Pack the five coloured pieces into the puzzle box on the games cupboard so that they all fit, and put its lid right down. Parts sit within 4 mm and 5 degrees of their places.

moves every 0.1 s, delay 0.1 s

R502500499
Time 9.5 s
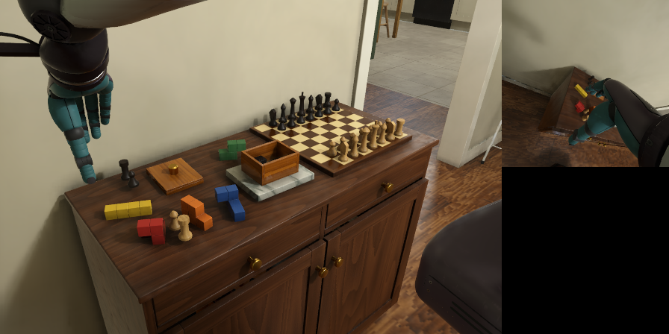C531 R444569367500600500454500589096t515488623i521606624m504606625r487607622l472604602e543493312

R502500499 B504502500
B515507500
B530513500
B543519500
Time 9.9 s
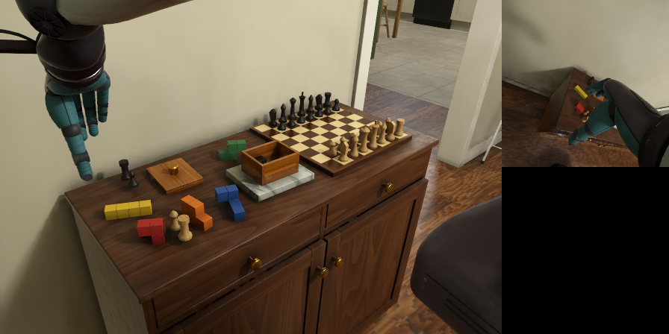C531 R441568369500600500454500589096t515488623i521606624m504606625r487607622l472604602e541493313

B551523500
B552524500
B549522501
B540518501
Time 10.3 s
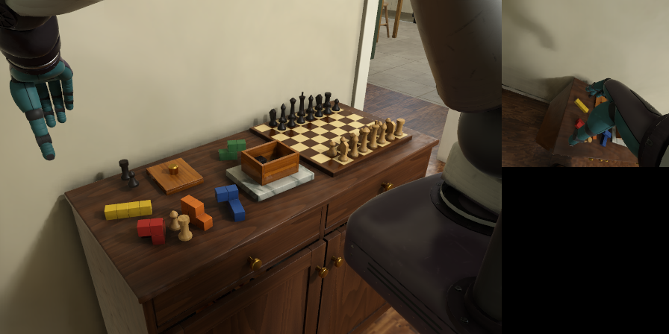C531 R423569384500600499454501589096t515488623i521606624m504606625r487607622l472604602e524493327

B528512500
B512505500
hold
hold
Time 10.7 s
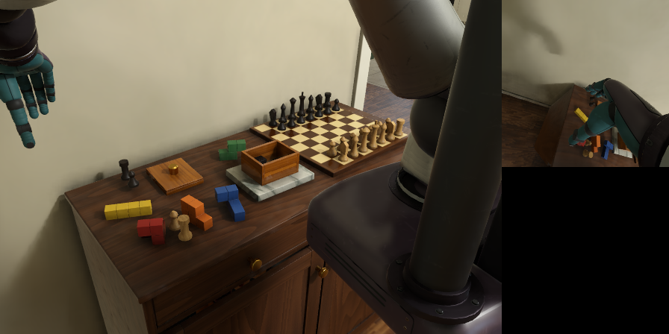C531 R414569390500600499454501589096t515488623i521606624m504606625r487607622l472604602e514493335

hold
hold
hold
hold
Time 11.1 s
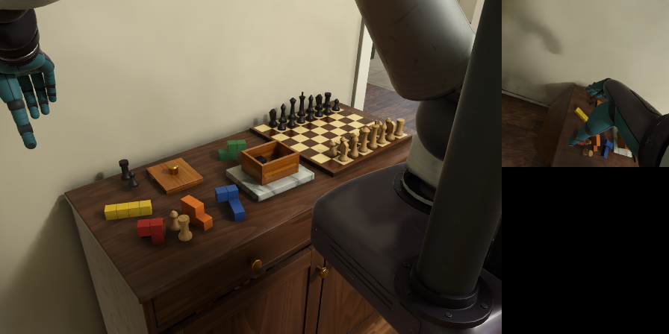C531 R415569389500600500454501589096t515488623i521606624m504606625r487607622l472604602e514493335

hold
R502500499
Rr500499500
Ri501500500m501500500r500482501l500495503
Ri502500500r501452490l503467506
Ri502500500m502500500r502438461l507440489
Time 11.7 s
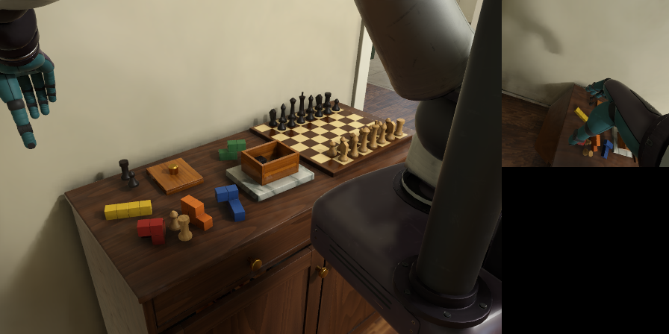C531 R415569389500600499454501589096t515488623i521606624m504606625r487601622l472603603e514493335

Rr502458450l507444459
Rr501485463l502473455
Rr501499482l501496474
Rl500501493
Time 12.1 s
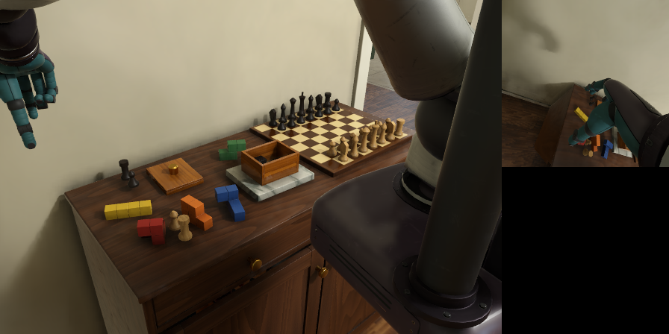C531 R415569389500600499454501589096t515488623i523606624m506606625r490540574l479537570e514493335

Rr500500495l501500498
R504502500500499500500r500500498
R506503501500497500500i500499501l500500497
R510506504500494500500t500502501m500498500l500500498
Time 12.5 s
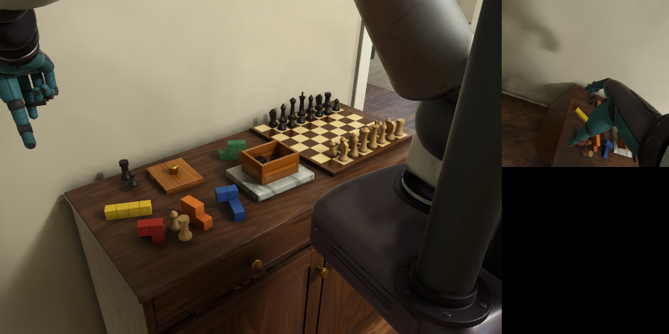C531 R415569390500600499454501589096t515488623i523606624m506606625r490540567l479539562e514493335

R513509506500491500500t500504501i500497501m500496500l500500498
R518514509500487500500t500505501m500497500r500500499
R522518512500483500500i501499500m500497500
R525520514500481501500t500505501
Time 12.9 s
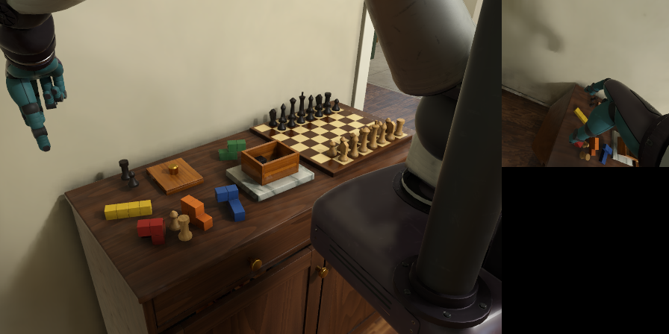C531 R418572392501600499445501584095t515492624i523602626m506603625r490540566l479539560e516490337

R525521513500480501500t500503500m500497500
R525521513500481501500i500501499m500496500
R524521513500481500500t500502500i500502499m500495500
R525521513500480500500i500503498
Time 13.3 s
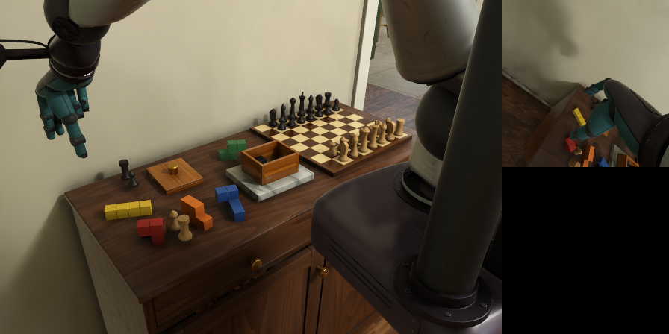C531 R426579397500600499428501569087t515496624i524597627m506600625r490540566l479539560e521484345

R525521513500480500500t500504500i500499498m500496500
R525521513500480500500t500506501i500505499
R525521513500481501500t500502500i500505498m500497500
R524520513500480501500t500502500i500500499m500497500
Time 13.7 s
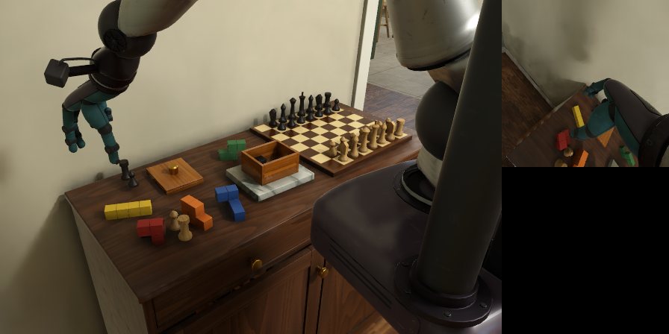C531 R434587402501600499414501550080t515500625i523596627m506595625r490540566l479539560e525480359

R524520514500480501500t500502499i500492499m500496500
R524520514500480500500
R524521514500481500500t499504500i501497498m500496500
R524521513500480500500i500504499m500498500
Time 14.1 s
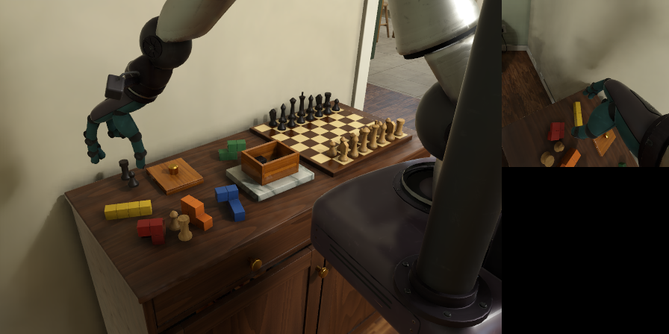C531 R442594407501600500404501529073t516503624i523592626m506591625r490540566l479539560e531479379

R524520513500481501500t500511500i500499501m500494500r500500499l500501499
R522517512500482501500t500502500i500495500m500497500r500500501l501500500
R519514510499486501500t500501500i500496500r500500501
R514510507499489500500t500497500i500498499
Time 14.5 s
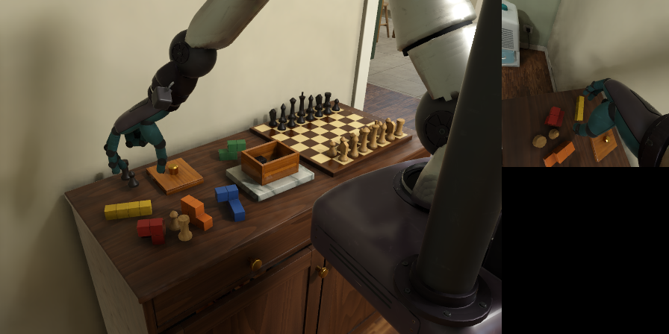C531 R450601412500600500400500507062t515511624i524591626m506585625r490540565l479539559e539484400

R509507504500493500500t500501500i500501500m500499500
R505504502t500506500i500498500m500497500r500500498l500501498
R503502500t500499500i500496500m501500500r500500499l499500500
Rt500498500m500501500r500500501
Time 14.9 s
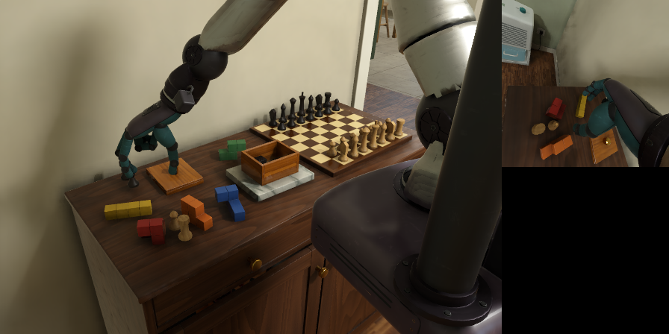C531 R453603414500600500400500496061t515510625i524589626m506584625r490540566l479539559e544488409

Rm500502500r500500501l500500501
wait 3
R502500499
R503500498
hold
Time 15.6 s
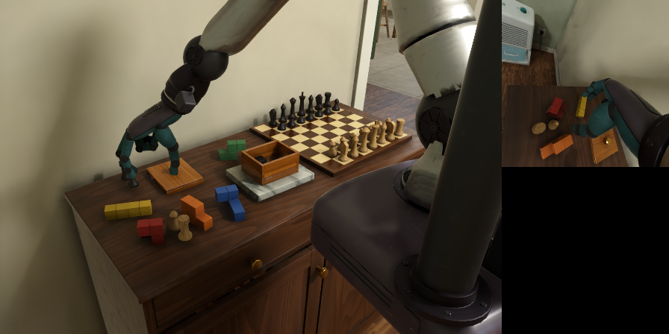C531 R453604414500600500400500496062t515509625i524585625m506586625r490540566l478539560e544488410

hold
hold
R502502500500498500500
R503503500500497500500t500501500i500499500m500499500
R505506502500493500500t500505500i500497500m500497500r500500499l500500499
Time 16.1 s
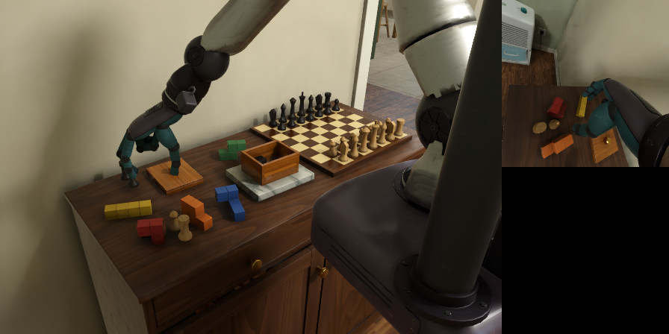C531 R454604414500600500400500496062t515509625i524585625m506586625r490540566l478539560e545488410

R508508504500490500500t501500500i500499500m500499500r499500500l501500500
R511512506500486500500t500504500i500497500m500498500r500500499
R514515507499483500500t500500499i500499500m500499500r500500501
R515517507499481500500t500505500i500498500m500497500r500500499l500500499
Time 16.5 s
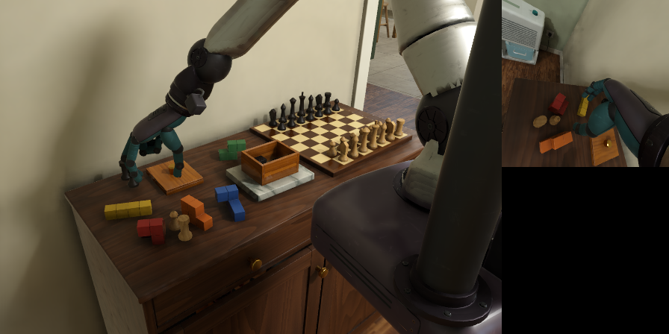C531 R455606416501600501401501485057t515511625i524583625m506584625r490540566l479539559e548492416

R516517508500480501500t500501500i500498500r500500501l499500500
R516517508500479501500t500504500i500497500r500500499l500500499
R516517508500479501500t500501500m500498500r500500501l500500501
R516517509500479500500t500504500m500498500r500500499l501500500
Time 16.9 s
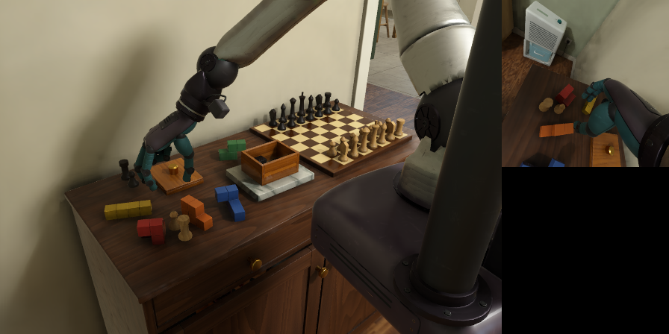C531 R460612418500600500407500463051t515514624i523580625m506581625r490540566l478539559e555503429

R516518509500480500500t500501500i500498500m500497500r500500501
R516518509500480500500t500504500i500498500r500500499
R515518508500480500500t500499500i501500500m500499500r500500501
R514516507500482500500t500504500i500498500m500498500r500500499
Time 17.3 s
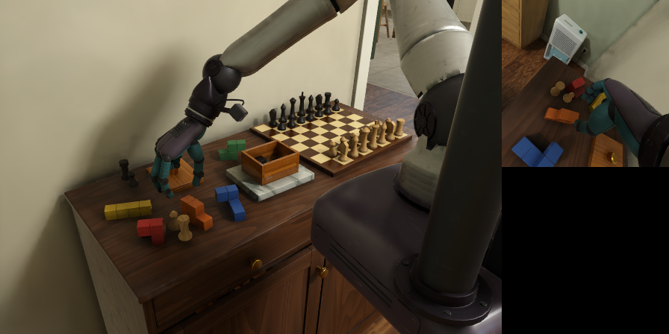C531 R465618422500600500419500442046t515517624i523578625m506578625r490540566l479539559e560514437

R511513506500486500500t499500500i500499500m500499500r500500501
R508508504500490500500t500499500
R506505502500493500500t500498500
hold
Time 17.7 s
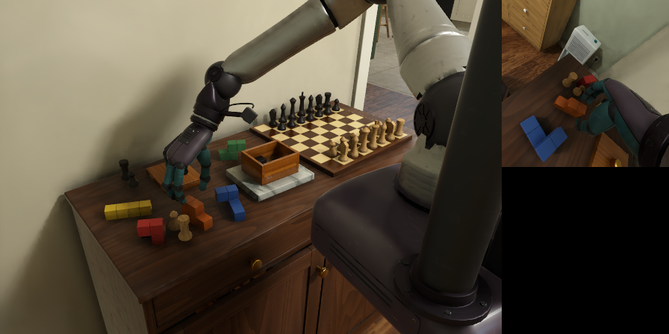C531 R469623424500600500431500428044t515518624i524577625m506577625r490540566l479539559e561522441

R502502500
hold
hold
R501500498
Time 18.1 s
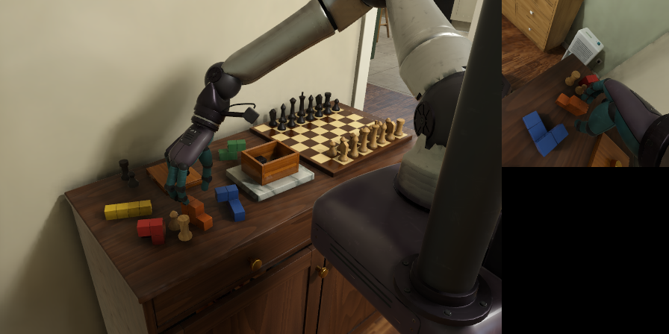C531 R470623425500600500434500425045t515517624i524577625m506577625r490540566l479539559e562523441

R501500497t500501500i500499500m500499500
R501500496
R500500495
R500500493t500505500i500497500m500498500r500500499
R501500492t500501500i500499500m501500500
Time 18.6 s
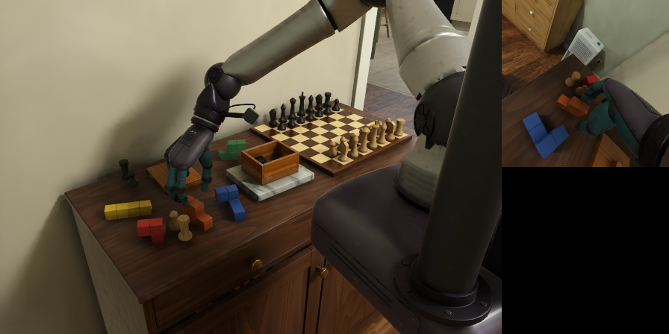C531 R470623424500600500433500425043t515518624i524576625m506576625r490540566l479539559e561522441

R501501491500501500500t500504500i500498500m500497500
R501502492t500501500m500499500
R501504493t499500500m500499500
R501506495t500501500m500499500
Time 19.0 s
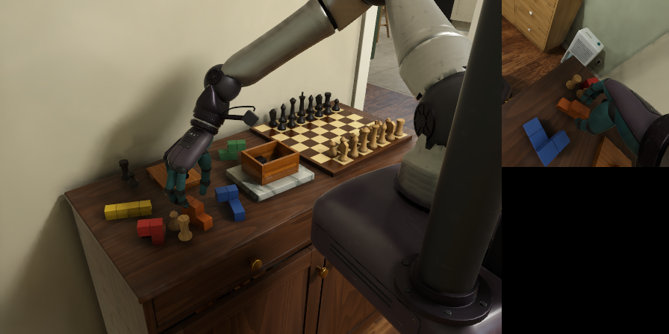C531 R470624422500600500433500426037t515521624i524574625m506574625r490540566l479539559e561522441

R501507497t500499500i500499500
R501508498t500501500
R501507498i500499500m500499500
R501507499
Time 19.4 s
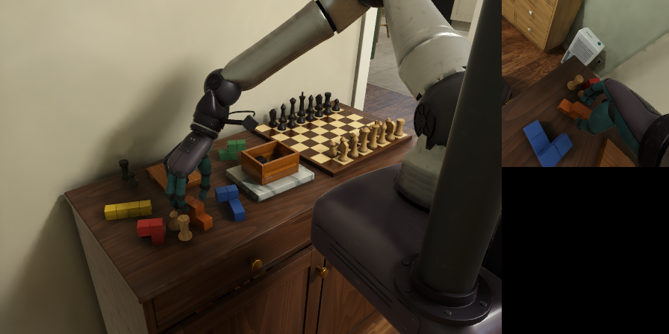C531 R470626421500600500433500426037t515521624i524573625m506573625r490540566l479539559e560523441

hold
R500503500
hold
R501501499
